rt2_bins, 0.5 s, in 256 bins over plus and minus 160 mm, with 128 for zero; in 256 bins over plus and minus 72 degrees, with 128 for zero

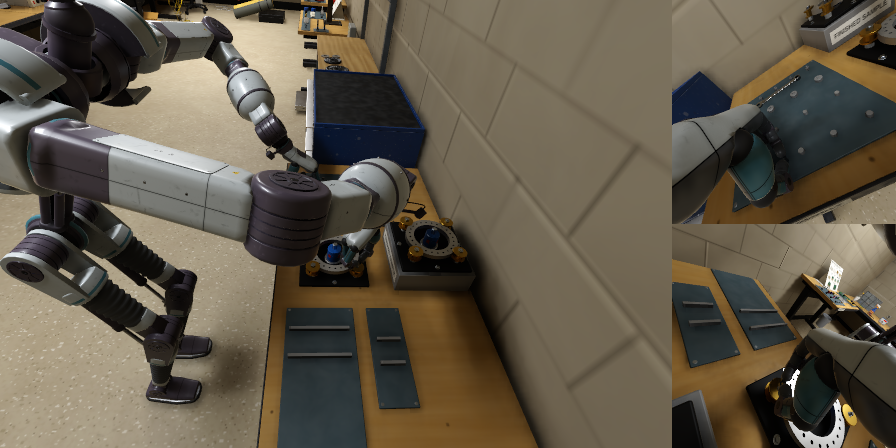R 694 -95 862, 0 -1 -100, -81 -58 1, 0, tips 24 43 134, 28 70 136, 9 56 79. L 538 324 808, 0 -1 -100, -100 -4 0, 0, tips 24 -43 133, 27 -70 135, 9 -54 89. Base. Camera 548 -707 1554, 9 74 -66, 100 -5 8

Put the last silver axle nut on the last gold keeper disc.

0 128 128 128 128 128 128 254 128 128 128 128 128 128 128 128 128 134 73 160 129 129 135 255 128 126 127 128 130 127 128 128 124 128 128 128
